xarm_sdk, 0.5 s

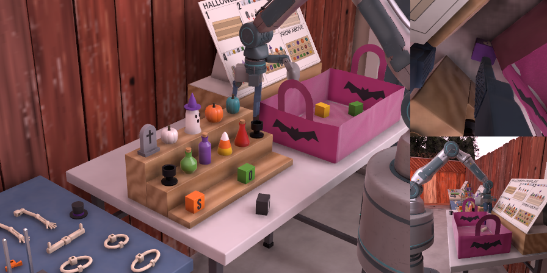R 598 -91 95, 0 1 -100, -87 -49 0, 53. Base. Camera -345 1408 861, 54 -72 -43, -80 -60 -1
arm.set_servo_cartesian([598.0, -91.1, 95.2, -179.7, 0.2, -61.0])
arm.set_gripper_position(497)
base.move(0.0, 0.0, 0.0)

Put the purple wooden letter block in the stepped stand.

arm.set_servo_cartesian([566.8, -106.1, 74.2, -179.8, 0.2, -61.0])
base.move(-0.1, 0.0, 0.0)
